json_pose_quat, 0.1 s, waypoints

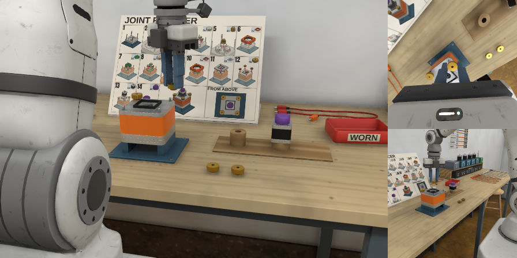R 533 0 148, 1 0 -100, -56 -83 0, 23. Base. Camera -222 -220 334, 91 21 -35, 22 -97 -1
{"arm": {"position": [0.533, 0.000, 0.148], "rotation": [0.001, -0.957, 0.291, -0.003], "gripper": 0.023}, "base": [0.000, 0.000, 0.000]}

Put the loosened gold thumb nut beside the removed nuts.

{"arm": {"position": [0.528, -0.009, 0.149], "rotation": [0.000, -0.928, 0.373, -0.002], "gripper": 0.018}}
